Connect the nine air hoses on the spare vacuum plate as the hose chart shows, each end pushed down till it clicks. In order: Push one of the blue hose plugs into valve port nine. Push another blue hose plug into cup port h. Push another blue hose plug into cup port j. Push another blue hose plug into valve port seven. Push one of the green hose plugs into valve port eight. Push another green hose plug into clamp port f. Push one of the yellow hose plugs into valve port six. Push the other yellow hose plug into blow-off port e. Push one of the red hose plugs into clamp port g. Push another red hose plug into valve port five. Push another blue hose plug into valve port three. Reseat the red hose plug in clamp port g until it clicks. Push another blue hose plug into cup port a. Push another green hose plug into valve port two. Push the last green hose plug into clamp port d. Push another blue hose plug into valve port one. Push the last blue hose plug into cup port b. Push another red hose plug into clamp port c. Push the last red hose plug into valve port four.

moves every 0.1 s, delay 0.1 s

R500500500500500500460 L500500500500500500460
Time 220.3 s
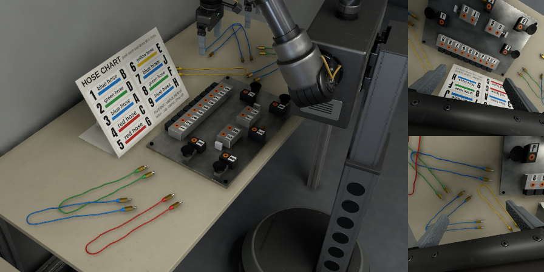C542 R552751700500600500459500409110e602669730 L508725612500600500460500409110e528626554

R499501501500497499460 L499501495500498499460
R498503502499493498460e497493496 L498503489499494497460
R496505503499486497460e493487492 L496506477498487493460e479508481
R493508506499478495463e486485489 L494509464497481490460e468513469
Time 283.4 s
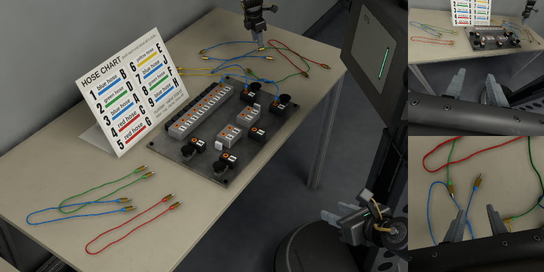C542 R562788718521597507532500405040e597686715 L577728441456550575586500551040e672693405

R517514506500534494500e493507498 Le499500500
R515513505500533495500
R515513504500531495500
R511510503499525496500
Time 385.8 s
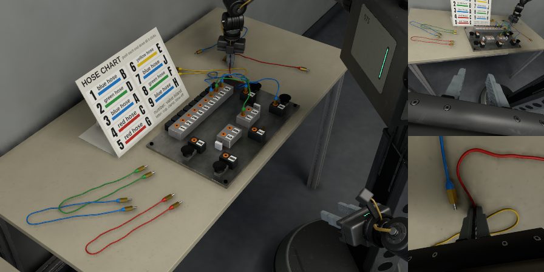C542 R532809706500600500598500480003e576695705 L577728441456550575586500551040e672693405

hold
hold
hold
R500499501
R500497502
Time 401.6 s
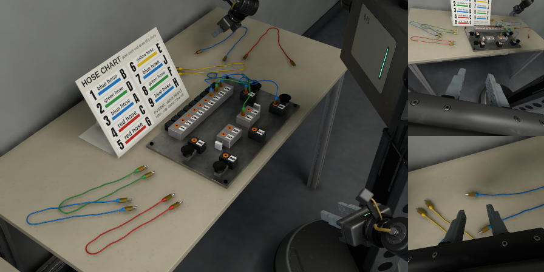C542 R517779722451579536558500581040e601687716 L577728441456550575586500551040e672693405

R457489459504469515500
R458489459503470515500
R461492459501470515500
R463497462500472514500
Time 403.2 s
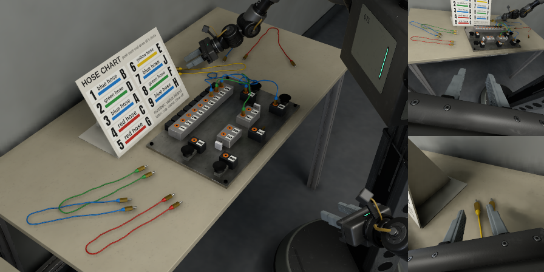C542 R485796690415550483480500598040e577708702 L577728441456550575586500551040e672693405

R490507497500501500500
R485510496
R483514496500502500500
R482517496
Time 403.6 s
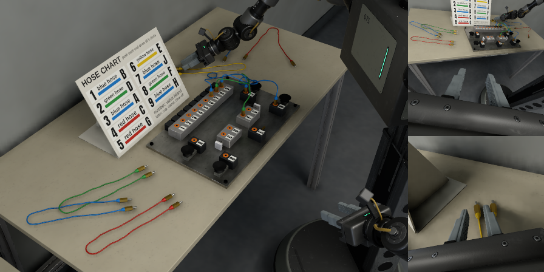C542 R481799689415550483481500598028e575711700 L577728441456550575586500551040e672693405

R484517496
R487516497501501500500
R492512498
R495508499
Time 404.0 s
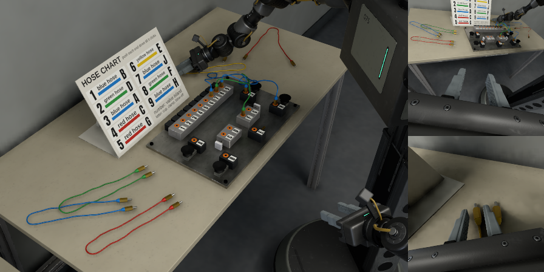C542 R475805687415550485483500598028e570718693 L577728441456550575586500551040e672693405

R498504500
hold
hold
R500501500500500500472
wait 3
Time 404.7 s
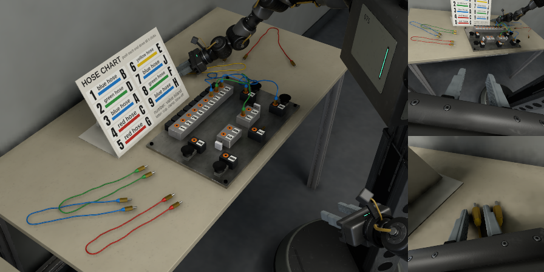C542 R474807687414550485483500599028e569721691 L577728441456550575586500551040e672693405

hold
hold
hold
hold
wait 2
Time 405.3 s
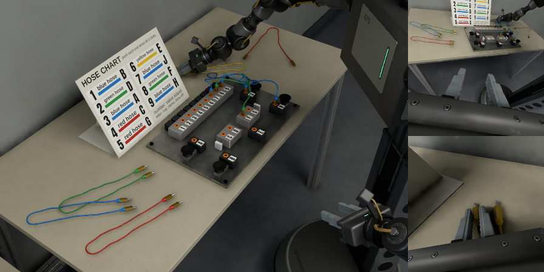C542 R474807687414550485483500599014e569721691 L577728441456550575586500551040e672693405

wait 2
R500492501
R499480501
R499461501
R500447500
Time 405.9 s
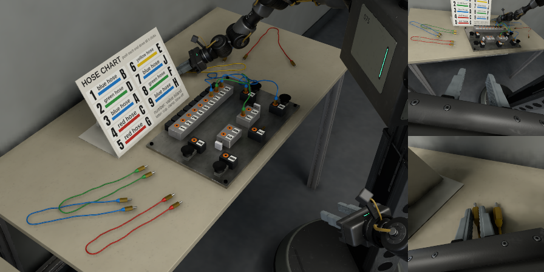C542 R474804687415550486483500599013e569718693 L577728441456550575586500551040e672693405

R501437499500501499500
R501435496500502497500e520450526
R504443492500505492500e520455521
R507455486501508487500e515463514
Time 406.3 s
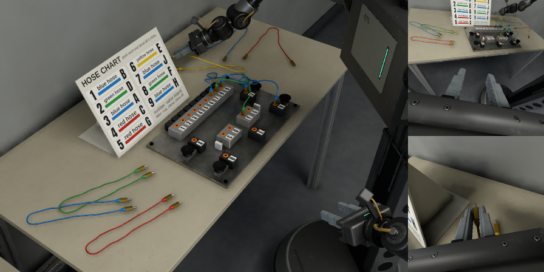C542 R475781687415551487485500599013e576700704 L577728441456550575586500551040e672693405

R512469478501512480500
R516479472501515474500
R519485469499518471500
R519487468498519470500
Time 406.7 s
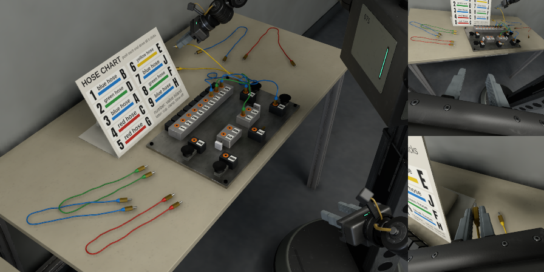C542 R479768679429570499500501600013e577688706 L577728441456550575586500551040e672693405

R520489468497519470500
R520491467495520470500
R521494466493520471500e455481457
R522496465491520472500
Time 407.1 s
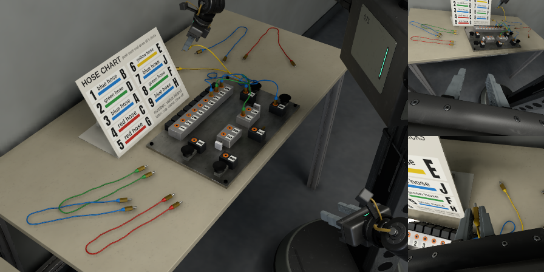C542 R487763667461592508525501597013e561680694 L577728441456550575586500551040e672693405

R522497463489520472500e466485459
R522498462487519473500e471486461
R520498461485519474500e475488463
R519499461484519476500e480498468
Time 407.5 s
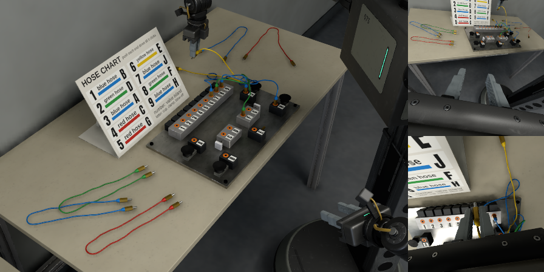C542 R496762653499600500549501587013e548674679 L577728441456550575586500551040e672693405

R518501460483519477500e484503474
R518505462482518479500e489512484
R514517469484515484500
R509532479488511489500
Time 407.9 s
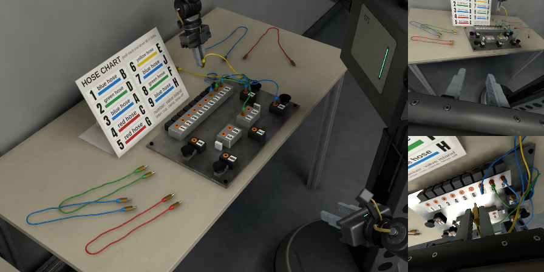C542 R503763638526593475569500572013e541675670 L577728441456550575586500551040e672693405

R505547488493506494500
R502553495
R501546498
R500532499500500500500
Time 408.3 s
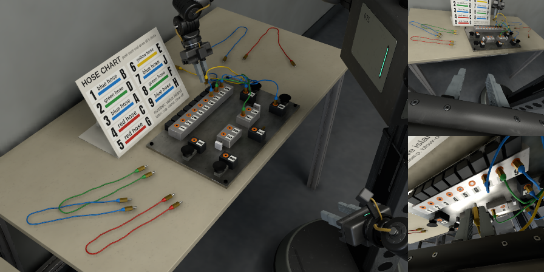C542 R506776632532587462576500565013e539688665 L577728441456550575586500551040e672692405

R500516500
hold
hold
hold
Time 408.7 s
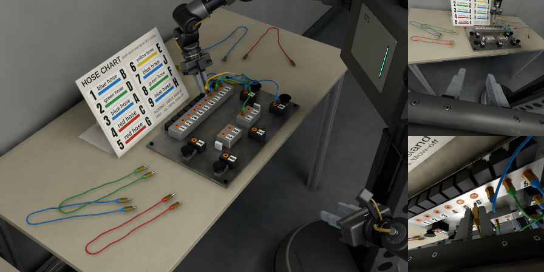C542 R506787631533587462576500565013e538694662 L577728441456550575586500551040e672692405

R500501500
R500503500
R500505501
R500506501
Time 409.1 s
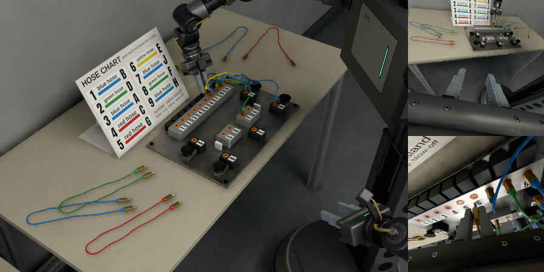C542 R506788632533587462576500565013e538694662 L577728441456550575586500551040e672692405

R500506501
R500506500
R500506500
R500506499
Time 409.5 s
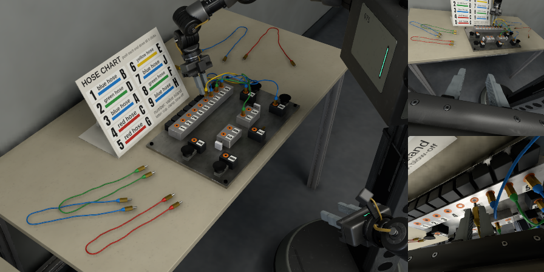C542 R505790632533587462576500565013e538696661 L577728441456550575586500551040e672692405

R500505500
R500505500
R500506500
R500506500
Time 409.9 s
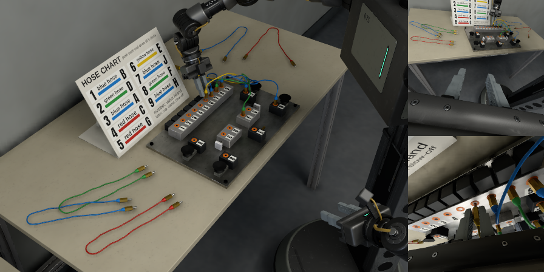C542 R505792632533587462576500565013e538697660 L577728441456550575586500551040e672692405

R500507500
R500509500
R500510500
R500509500
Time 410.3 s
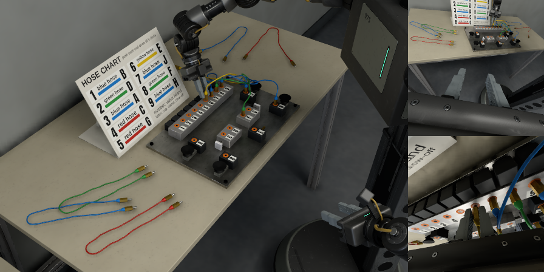C542 R506794632533586462576500565013e538699659 L578728441456550575586500551040e672692405

R500511500
R500513500
R500513500
hold
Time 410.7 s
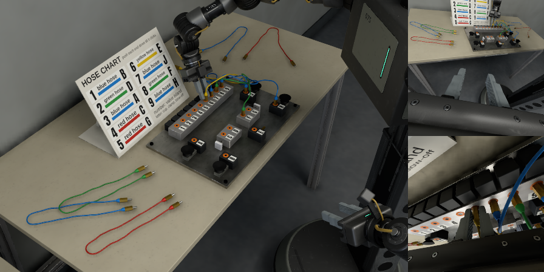C542 R506795632533586461576500565014e538700658 L578728441456550575586500551040e672692405

hold
hold
R500507501
R500504501
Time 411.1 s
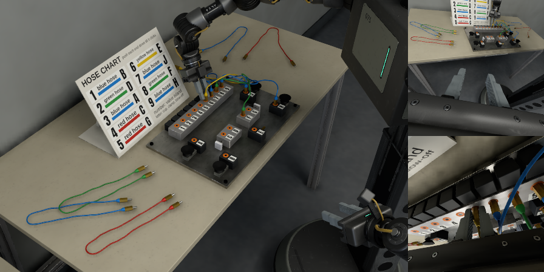C542 R506795632533586461576500565013e537700657 L578728441456550575586500551040e672692405

R500501500
R500498500
hold
hold
